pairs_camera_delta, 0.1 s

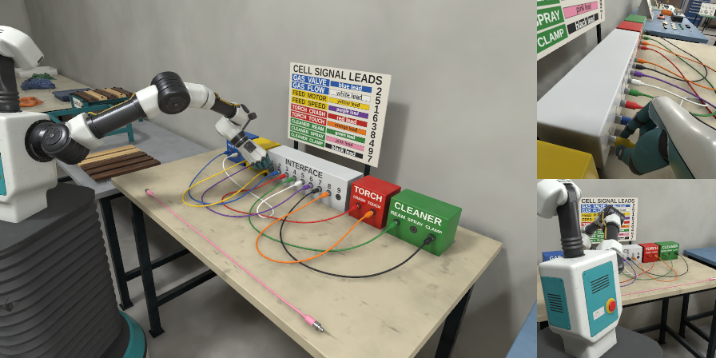R -4 -41 1355, 39 67 64, 60 34 -73, 2, tips 14 35 123, 16 59 126, 7 45 63, -10 43 55, -22 42 51. Base. Camera 587, 1 -91 -42

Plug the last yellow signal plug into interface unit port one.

position x=+0 y=+0 z=+0 rotation rx=+0.1 ry=+0.0 rz=+0.0 grip=+3 thumb thumb_x=+0 thumb_y=-3 thumb_z=+0 index index_x=-1 index_y=+4 index_z=+0 middle middle_x=+0 middle_y=+0 middle_z=+0 ring ring_x=+0 ring_y=+0 ring_z=+0 little little_x=+0 little_y=+0 little_z=+0 | base forward=+0 left=+0 turn_left=+0.0
